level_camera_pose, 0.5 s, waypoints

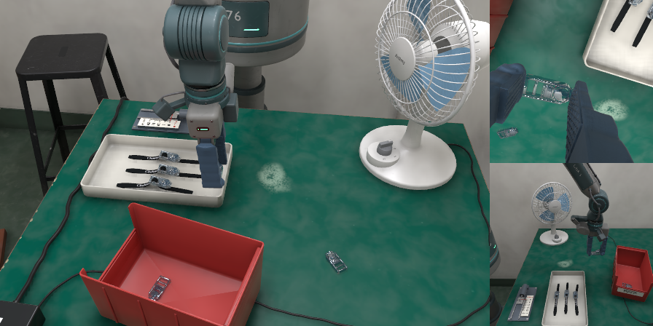R -47 547 615, 7 100 5, 8 -6 99, 45. Camera 1451, 0 67 74, 100 0 0
R488637404507600505508494599045

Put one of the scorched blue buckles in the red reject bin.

R472627376511599501514498599036
